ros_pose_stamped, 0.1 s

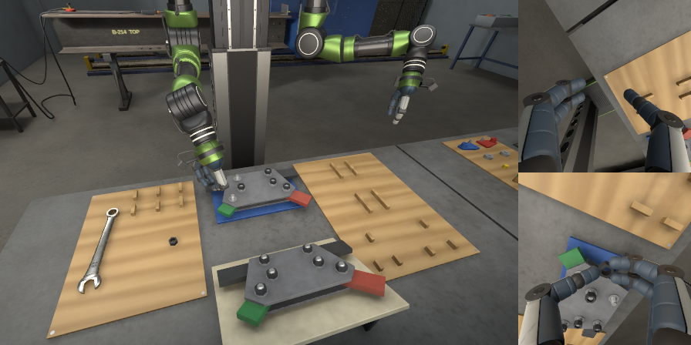R 456 -211 69, 0 -1 -100, -89 -46 0, 12, tips 0 -14 129, 12 14 130, -12 14 130. L 349 452 164, -1 0 -100, 83 -56 -1, 55, tips 0 37 146, 12 -35 146, -12 -36 146. Base. Camera 969 -243 537, -74 24 -63, 28 96 4
right_pose: {position: {x: 0.4564, y: -0.2111, z: 0.0686}, orientation: {x: 0.854, y: -0.521, z: 0.003, w: 0.004}}
right_gripper: {position: 0.0116}
right_thumb: {thumb_x: 0.0000, thumb_y: -0.0144, thumb_z: 0.1292}
right_index: {index_x: 0.0115, index_y: 0.0143, index_z: 0.1304}
right_middle: {middle_x: -0.0115, middle_y: 0.0143, middle_z: 0.1305}
left_pose: {position: {x: 0.3489, y: 0.4518, z: 0.1640}, orientation: {x: -0.885, y: -0.466, z: 0.003, w: 0.001}}
left_gripper: {position: 0.0550}
left_thumb: {thumb_x: 0.0000, thumb_y: 0.0366, thumb_z: 0.1457}
left_index: {index_x: 0.0115, index_y: -0.0350, index_z: 0.1462}
left_middle: {middle_x: -0.0115, middle_y: -0.0362, middle_z: 0.1464}
base: {forward: 0.0000, left: 0.0000, turn_left: 0.000}

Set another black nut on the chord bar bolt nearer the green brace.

right_pose: {position: {x: 0.4157, y: -0.1504, z: 0.0671}, orientation: {x: 0.863, y: -0.506, z: 0.000, w: 0.000}}
right_gripper: {position: 0.0000}
right_thumb: {thumb_x: 0.0000, thumb_y: -0.0115, thumb_z: 0.1280}
right_index: {index_x: 0.0115, index_y: 0.0118, index_z: 0.1292}
right_middle: {middle_x: -0.0115, middle_y: 0.0119, middle_z: 0.1292}
left_pose: {position: {x: 0.3487, y: 0.4518, z: 0.1640}, orientation: {x: -0.885, y: -0.466, z: 0.002, w: 0.001}}
left_gripper: {position: 0.0555}
left_index: {index_x: 0.0115, index_y: -0.0353, index_z: 0.1462}
left_middle: {middle_x: -0.0115, middle_y: -0.0363, middle_z: 0.1464}
base: {forward: 0.0001, left: 0.0001, turn_left: 0.000}
